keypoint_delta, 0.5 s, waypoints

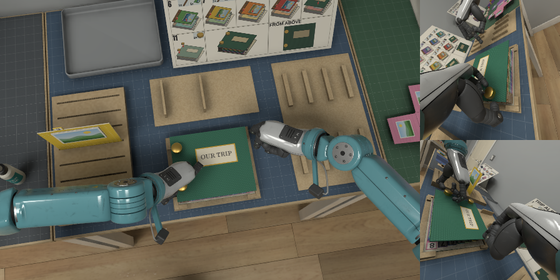R 108 897 268, -33 94 9, -80 -33 51, 0, tips 21 44 80, 18 46 124, 6 43 74. L -65 940 181, -1 100 0, -71 0 -71, 27, tips 16 -18 106, 16 -76 107, 7 -43 74. Base. Camera 979, 0 95 30, 100 0 0

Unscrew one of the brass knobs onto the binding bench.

R500500500t500500501i500501501m500500500 L501500504484499535520499464t500500500i500500500m500500500
